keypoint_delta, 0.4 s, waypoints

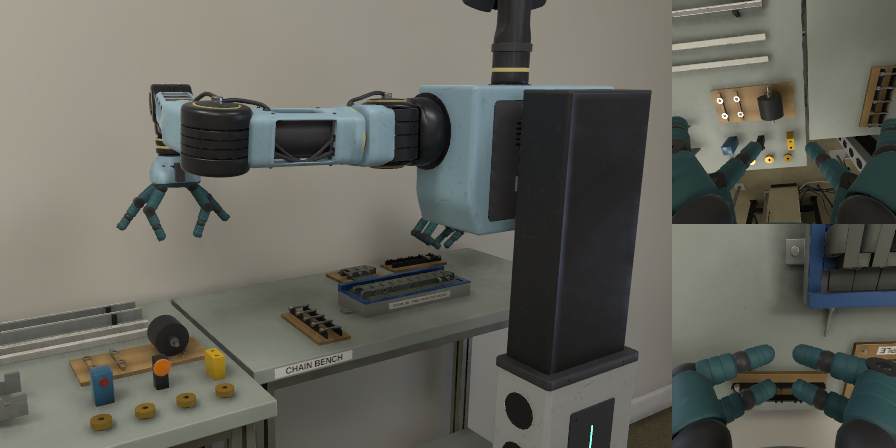R 255 413 1573, -2 100 3, -86 0 -51, 14, tips 19 -15 109, 19 15 109, -19 15 109, -19 -15 109. L -281 262 1131, 0 100 0, 90 0 43, 112, tips 19 92 115, 19 -91 115, -19 -32 131, -19 31 132. Base. Camera 483, 0 22 98, 100 -1 0

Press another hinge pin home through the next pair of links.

R497524578502500508494501503t500500500i500500500m500500500r500500500 L500500500t500500500i500500500m500500500r500500500
